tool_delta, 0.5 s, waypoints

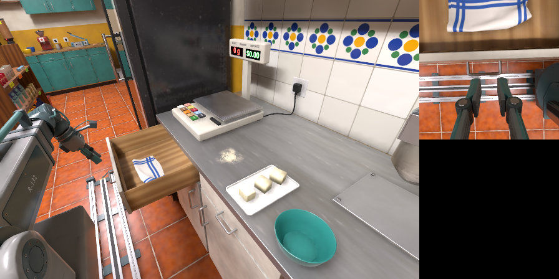R -493 472 627, 33 93 19, 50 0 -87, 22. Base. Camera 1335, -4 55 83, 100 7 0

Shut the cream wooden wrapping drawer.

R469490498500506500500 B500500500
